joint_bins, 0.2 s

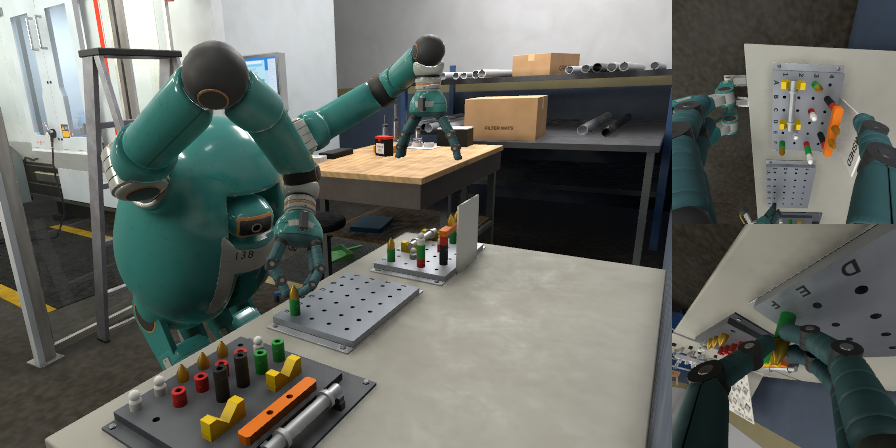R joints 142 41 -113 131 92 -91 58, 393 -165 52, 33 -57 -75, 65 71 -25, 6, tips 0 -17 145, 12 3 145, -12 9 146. L joints 137 97 -86 109 -63 104 43, 416 333 226, 0 0 -100, 100 -1 0, 126, tips 0 75 145, 12 -74 147, -12 -74 147. Torso joints 407. Base. Camera 908 -757 390, -56 78 -27, 82 57 -4

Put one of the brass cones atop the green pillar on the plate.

128 128 128 128 128 128 128 19 128 125 129 128 131 128 128 131 129 128 128 128 128 128 128 128 255 128 128 128 128 128 128 128 128 128 128 128 128 128
